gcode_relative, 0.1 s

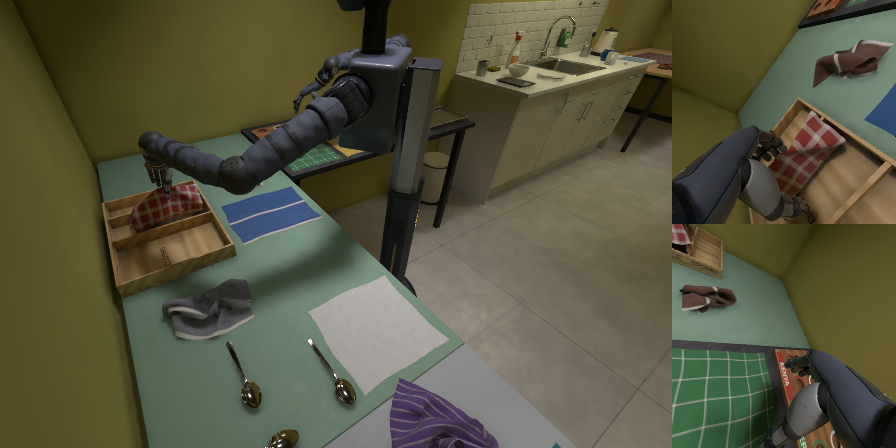R 409 -343 211, 0 -1 -100, 98 22 0, 96, tips 15 -12 123, 21 106 124, 4 107 125, -13 107 122, -28 105 102. L 636 351 142, 9 13 -99, -66 75 4, 67, tips 15 -6 124, 21 -88 126, 4 -89 126, -13 -88 122, -27 -90 109. Base. Camera -186 1068 732, 24 -75 -61, -95 -32 2

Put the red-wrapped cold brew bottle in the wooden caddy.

T2 G91 G1 X-8.3 Y-2.7 Z7.5 A-0.6 B0.3 C2.3 S67.2
